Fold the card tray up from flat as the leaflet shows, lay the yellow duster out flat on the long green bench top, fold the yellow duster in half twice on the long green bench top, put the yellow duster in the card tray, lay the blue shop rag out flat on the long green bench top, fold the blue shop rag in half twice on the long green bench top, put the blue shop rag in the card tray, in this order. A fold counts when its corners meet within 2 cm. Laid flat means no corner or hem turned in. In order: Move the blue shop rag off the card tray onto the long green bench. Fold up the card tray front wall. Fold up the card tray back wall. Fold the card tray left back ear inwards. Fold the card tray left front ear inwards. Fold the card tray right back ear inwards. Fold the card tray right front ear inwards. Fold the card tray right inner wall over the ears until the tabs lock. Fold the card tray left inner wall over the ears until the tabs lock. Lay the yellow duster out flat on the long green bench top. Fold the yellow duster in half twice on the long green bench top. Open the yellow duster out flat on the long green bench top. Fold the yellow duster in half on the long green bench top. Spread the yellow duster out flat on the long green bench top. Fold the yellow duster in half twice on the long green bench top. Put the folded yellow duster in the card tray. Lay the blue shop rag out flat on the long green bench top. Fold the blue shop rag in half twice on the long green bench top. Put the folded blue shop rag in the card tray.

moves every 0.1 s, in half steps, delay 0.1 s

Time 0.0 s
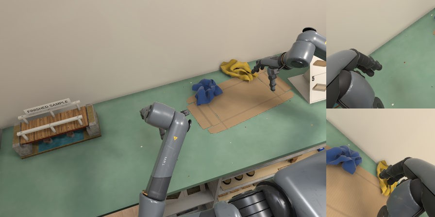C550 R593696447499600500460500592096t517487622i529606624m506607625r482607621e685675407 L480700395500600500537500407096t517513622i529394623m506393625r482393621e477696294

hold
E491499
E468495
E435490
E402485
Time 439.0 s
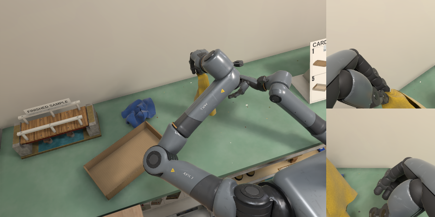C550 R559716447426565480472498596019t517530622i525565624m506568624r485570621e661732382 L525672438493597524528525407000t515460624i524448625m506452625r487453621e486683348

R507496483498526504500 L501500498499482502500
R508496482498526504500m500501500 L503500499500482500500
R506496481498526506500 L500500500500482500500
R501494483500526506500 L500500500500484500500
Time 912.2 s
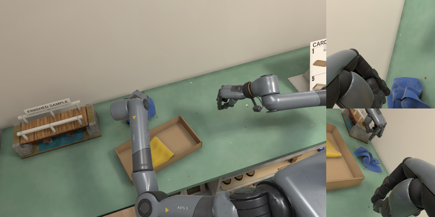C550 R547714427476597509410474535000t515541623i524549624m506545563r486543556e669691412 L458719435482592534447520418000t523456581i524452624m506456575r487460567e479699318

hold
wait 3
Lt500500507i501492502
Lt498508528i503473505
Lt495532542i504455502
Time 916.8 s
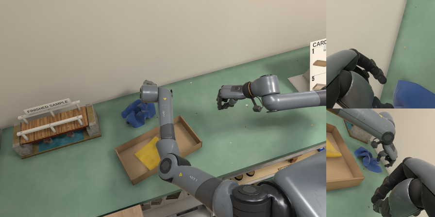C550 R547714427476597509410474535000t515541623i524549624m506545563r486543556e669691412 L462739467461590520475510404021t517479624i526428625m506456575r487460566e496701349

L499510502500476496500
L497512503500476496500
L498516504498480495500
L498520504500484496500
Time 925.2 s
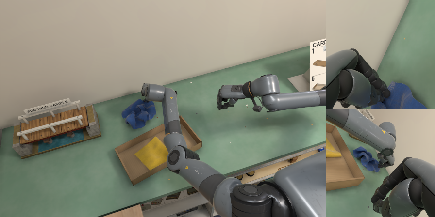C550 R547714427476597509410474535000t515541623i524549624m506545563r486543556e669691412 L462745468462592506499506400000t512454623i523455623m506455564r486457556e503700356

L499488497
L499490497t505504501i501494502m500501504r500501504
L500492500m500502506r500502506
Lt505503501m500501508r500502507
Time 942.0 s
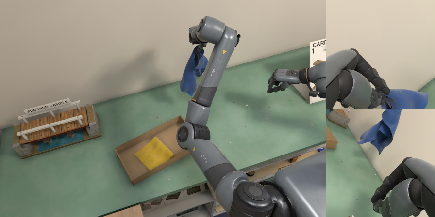C550 R604713448470594516416466543000t515541623i524549624m506545563r486543556e708651379 L526663463497599516520516403000t512459623i524450625m506455563r486457556e513682370

L519508475502510501500
L526510463499516502500
L534512455499520502500
L537514453500520500500
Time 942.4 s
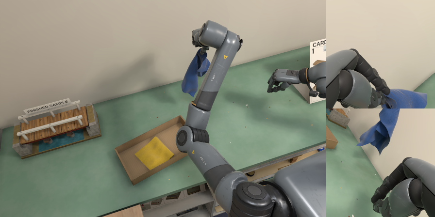C550 R604713448470594516416466543000t515541623i524549624m506545563r486543556e708651379 L529665458497598517514517402000t511459623i524450625m506455563r486457556e512686368

L538516451498520499500
L537516453498520499500
L537516453500522500500
L537516453500522500500e494528482
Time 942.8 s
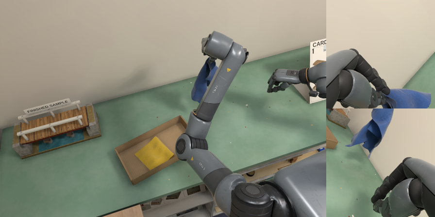C550 R604713447470594516416466543000t515541623i524549624m506545563r486543556e708651379 L537668448500598517499517402000t511459623i524451625m506455563r486457556e511694365

L540516451498520499500
L539516453498520499500
L539516453500520500500
L537514453500520500500e495522485
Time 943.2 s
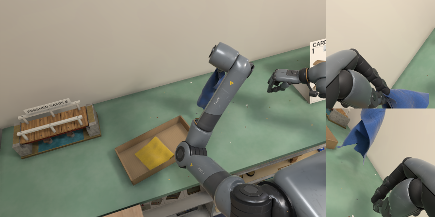C550 R604713447470594516416466543000t515541623i524549624m506545563r486543556e708650379 L545672438502598518483518403000t511459623i524451625m506455563r486457556e510701361

L535514452498520499500e476508479
L533514451498518499500e461496475
L534514449498518499500e469500476
L534516449498518499500
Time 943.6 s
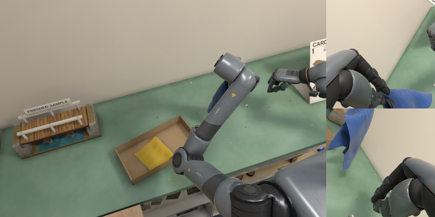C550 R604713448470594516416466543000t515541623i524549624m506545563r486543556e708650379 L553675428505598517470518406000t511459623i524451625m506455563r486457556e506703356

L535516452500518500500
L535516452500518500500
L536516450498518499500
L533514453498516499500
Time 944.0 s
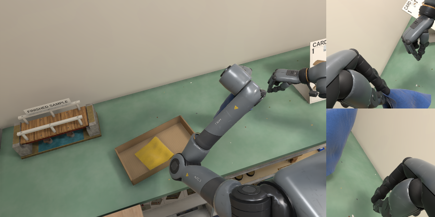C550 R604713448470594516416466543000t515541623i524549624m506545563r486543556e708650379 L561678417507598517457518411000t511459623i524451624m506455563r486457556e505707353

L528512459498514499500
L522508468500512500500
L516506478500510500500
L507504488
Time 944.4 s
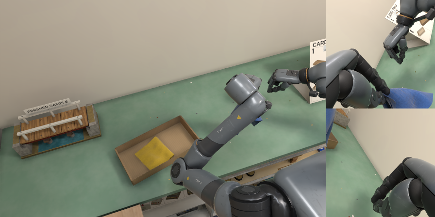C550 R604713447470594516416466543000t515541623i524549624m506545563r486543556e708650379 L567681408509598516448518416000t511459623i524451624m506455563r486457556e506710350

L502502496
hold
hold
hold
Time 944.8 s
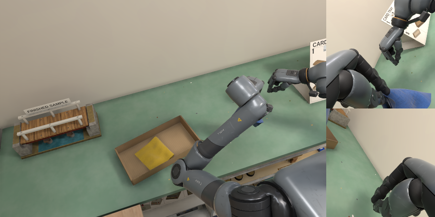C550 R604713447470594516416466543000t515541623i524549624m506545563r486543556e708650379 L568682406509598515446518418000t511459623i524451624m506455563r486457556e506711350

hold
hold
hold
hold
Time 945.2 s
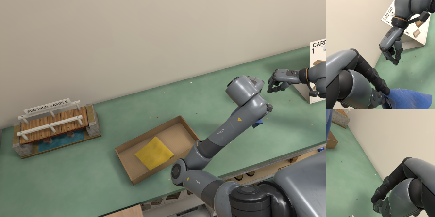C550 R604713447470594516416466543000t515541623i524549624m506545563r486543556e708650379 L568682406509598515446518418000t511459623i524451624m506455563r486457556e506711350

hold
hold
hold
hold
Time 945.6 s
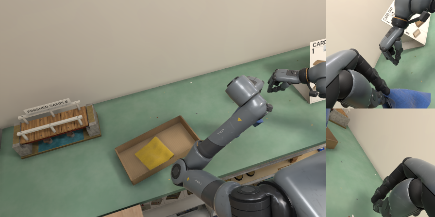C550 R604713447470594516416466543000t515541623i524549624m506545563r486543556e708650379 L568682406509598515446518418000t511459623i524451624m506455563r486457556e506711350

hold
hold
hold
hold
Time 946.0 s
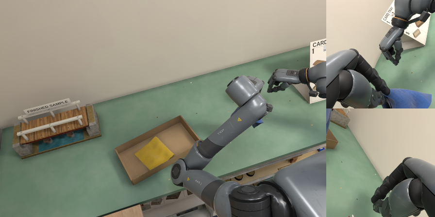C550 R604713447470594516416466543000t515541623i524549624m506545563r486543556e708650379 L568682406509598515446518418000t511459623i524451624m506455563r486457556e506711350

hold
L489518526
L477536555
L469548576497500501500
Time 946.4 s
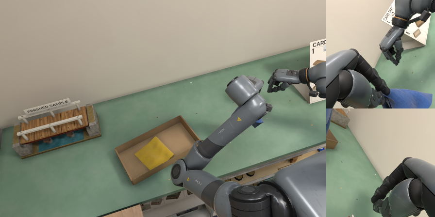C550 R604713447470594516416466543000t515541623i524549624m506545563r486543556e708650379 L567683408509598515446518418000t511459623i524451624m506455563r486457556e506711349

L466552583497500501500
L465560585497500501500
L466568583499500502500
L468574578499500502500
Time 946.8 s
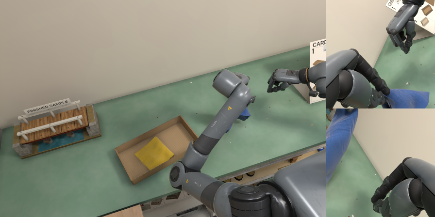C550 R604713448470594516416466543000t515541623i524549624m506545563r486543556e708650379 L560694426508599513446515417000t511459623i524451624m506455563r486457556e505712348

L469580574499498502500
L472584573499498502500
L473584571498500504500
L473582569498500504500
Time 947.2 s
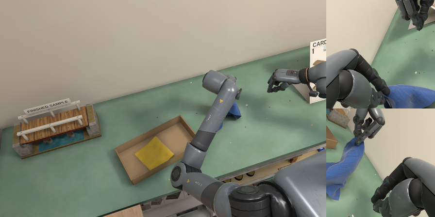C550 R604713447470594516416466543000t515541623i524549624m506545563r486543556e708650379 L553711442507599511446513417000t511458623i524451624m506455563r486457556e506713348

L473580565497500501500
L475576559497500501500
L478572554
L480566548499500502500
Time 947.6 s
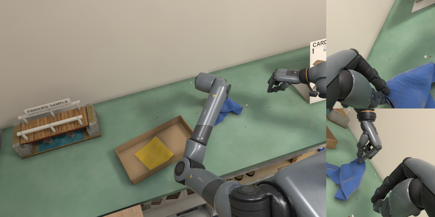C550 R604713448470594516416466543000t515541623i524549624m506545563r486543556e708650379 L548729456505600508445509417000t511458623i524451624m506455563r486457556e509712352

L484560543498500504500
L487550538
L490540528499498502500
L493530521499500502500
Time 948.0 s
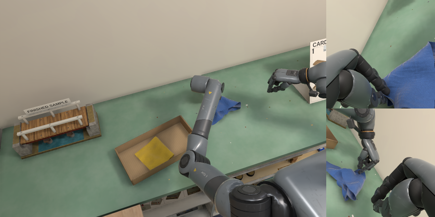C550 R604713448470594516416466543000t515541623i524549624m506545563r486543556e708650379 L544742465503600506445507417000t511458623i524451624m506455563r486457556e514709357

L495520513499500502500
L498508506499500502500
hold
hold
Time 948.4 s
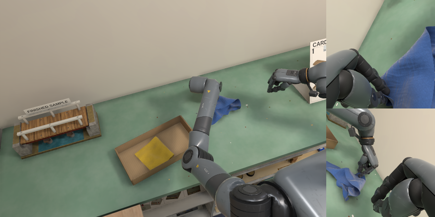C550 R604713448470594516416466543000t515541623i524549624m506545563r486543556e708650379 L542747469502600505445505416000t511458623i524451624m506455563r486457556e516708359

L500500500
Li499516492
Lt506491497i499508496m500500502r500501502
Lt506506500i501492500m500500506r500501505
Lt506517500i502480501m500502509r500503507
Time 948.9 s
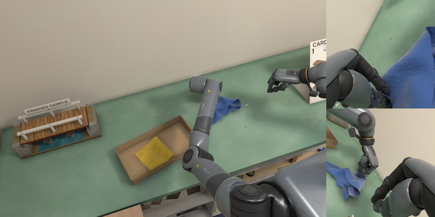C550 R604713448470594516416466543000t515541623i524549624m506545563r486543556e708650379 L542747469502600505445505416000t511458623i524450624m506455564r487458557e516707359

Lt506520501i502480501m500501508r500502507
Lt503516500i502485500m500500506r500500506
Lt500506500i500495500r500500504
hold
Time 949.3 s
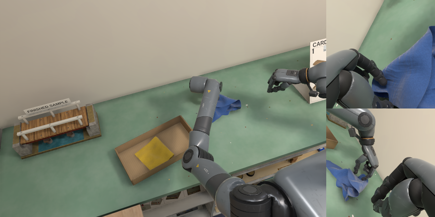C550 R604713447470594516416466543000t515541623i524549624m506545563r486543556e708650379 L542747469502600505445505416017t518477623i526431625m506456574r487460566e516707359

Li500501500
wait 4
R491504501496506498500t502504499i499495498m500500501r500500501 L498486499t500503500i500496500
R480508502495512496500t502496500i500504500m500499505r500499504 L497470497
R469514507494520493500t502487501i502516502m500501507r500497507e496560531 L497452497t500503500
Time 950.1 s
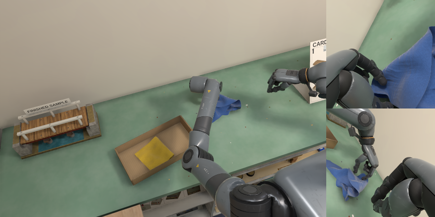C550 R603714447470594515417467544000t515541623i524549624m506545563r486543556e708652380 L542746469502600505445505416018t517477623i526430625m506456575r487460567e516707360

R462516508493526491500t502485501i502519502m500499509r500499506 L493444495498498499500
R458514508491528490500i501514500m500499508r500500506 L487444484498496499500
R458514508491528490500t500494500m500499505r500500504 L481452473498494499500
R458516508493528491500 L476466460500490500500
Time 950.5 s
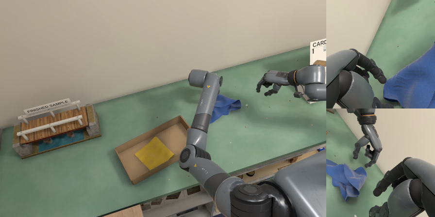C550 R596717449479597514424475560011t517528624i525566626m506544573r487541564e705667388 L541735467502600504447505416022t517480623i526427625m506456575r487460567e513706359

R458518508493528491500 L472478452500488500500
R460520507493528491500r500500501 L470484447498488499500
R463522506493528491500 L470488447498488499500
R468526504492528492500 L475492446498488499500
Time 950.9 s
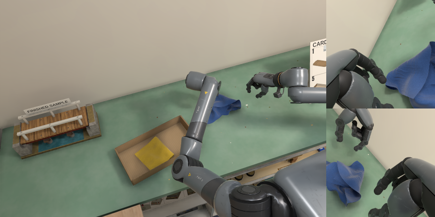C550 R588721451488599511437484576013t517526624i525567625m506544575r487540566e695682399 L535729457502600505454505412022t517480623i526427625m506456575r487460567e506710351

R472528504493530495500 L480498444498486499500
R472530504493530497500 L491508442498482499500
R473532502493528497500 L500516444497480501500
R475530503495526496500 L508522449497482501500
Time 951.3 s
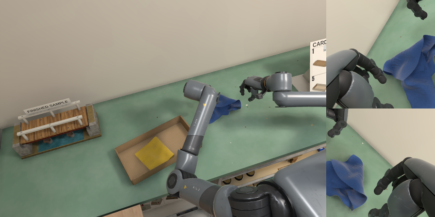C550 R581727452494600507455491589013t517526624i525567625m506544575r487540567e683691405 L531729445502600505464505407022t517480623i526427625m506456575r487460567e502716340

R480526502497524497500 L509524456497484501500
R484518502496518498500 L509522467497488501500
R488514502496512498500 L507514477498492499500
R496508500499506497500 L505506489498496499500
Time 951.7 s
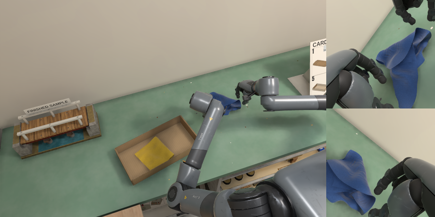C550 R577733452497600504471496596013t517526624i525567625m506544575r487540567e673697408 L533733435501600503476504403022t517480623i526427625m506456575r487460567e502722332

R498502499
L502500501
hold
hold
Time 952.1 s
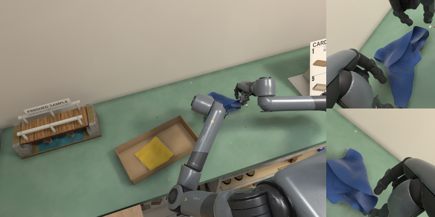C550 R576734452499600503473496596013t517526624i525567625m506544575r487540567e671697408 L533734434501600503477503403022t517480623i526427625m506456575r487460567e502722331

R500500500
R500502500499504502500t500501500 L499498502
R501504498499510502500t500505499i500496499m500500499r500500499 L500498506500502500500
R501506498500514500500t500502500i500499500m500500499r500499500 L497496512500504500500
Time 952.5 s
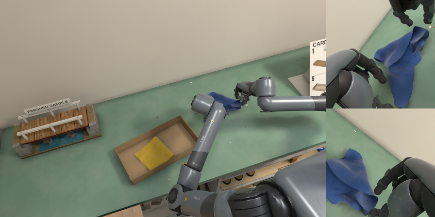C550 R576734452498600503476496597013t517526624i525567625m506544575r487540567e671697408 L533734434501600503477503403022t517480623i526427625m506456575r487460567e502722331

R499510497498520499500t500503500i500498500r500500499 L496494516500506500500
R499512497498524499500t500507498i499494498m500500498r500500498e481506505 L495492517500506500500
R500512496498524499500t499500500i500501500m500500501r500501500 L497492518500506500500
R500510496498524499500t500505499i500496499m500500499r500500499 L496492520502506501500
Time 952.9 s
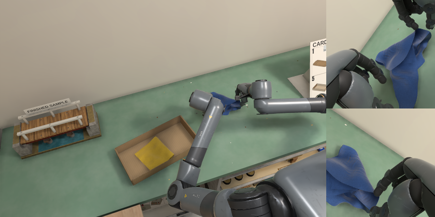C550 R576736451499600502491497600005t517532623i525562623m506544573r487540565e668699409 L533733438501600502473503404022t517480623i526427625m506456575r487460567e502720334

R500512496498524499500t500496501i500503502m500500502r500500501 L496492520502508501500
R500514496498520499500t501501500i500499500m500500501 L495492517500508500500
R500520496498516499500t500496501i500502501r500500501 L495494517500506500500
R501524498498512499500 L496492520500506500500
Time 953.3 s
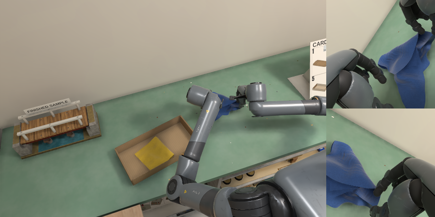C550 R576739450499600501507499600006t517531623i525563624m506544575r487540566e663702409 L532731442501600503468503405022t517480623i526427625m506456575r487460567e502718338

R501526498500506500500 L497492518500506500500
R502526501 L497492518502506501500
R500524500 L498496516500506500500
R500520500 L498494514500506500500
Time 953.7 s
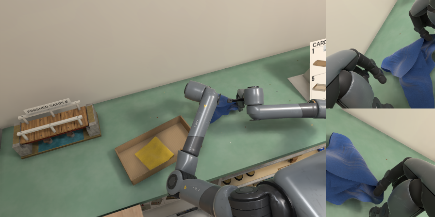C550 R576744450499600501511499599009t517529624i525564625m506544575r487540566e662705408 L531730446501600503463503407022t517480623i526427625m506456575r487460567e502715341

R500514500 L498496510
R500508500 L500498506
L499498502
hold
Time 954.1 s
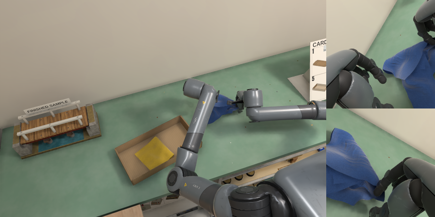C550 R576747450499600501511499599009t517528624i525564625m506544575r487540566e662706407 L530729448501600503462503408022t517480623i526427625m506456575r487460567e502714344

L500498500500502500500
L500500500
R500500500
R500500500502500501500
R501500498509500499500
